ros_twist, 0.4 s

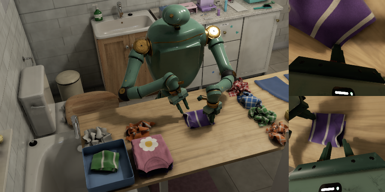R 471 -87 67, 30 31 -90, 31 -93 -21, 35. L 564 50 17, 3 1 -100, -38 92 0, 0. Base. Camera 1736 -584 1243, -77 16 -62, 26 96 -7

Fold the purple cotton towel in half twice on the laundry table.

right_twist: {linear: {x: 0.010, y: 0.017, z: -0.021}, angular: {x: -0.06, y: 0.08, z: -0.52}}
right_gripper: {position: 0.031}
left_twist: {linear: {x: 0.000, y: 0.000, z: 0.000}, angular: {x: 0.00, y: 0.00, z: 0.00}}
left_gripper: {position: 0.002}
cmd_vel: {linear: {x: 0.000, y: 0.000}, angular: {z: 0.000}}
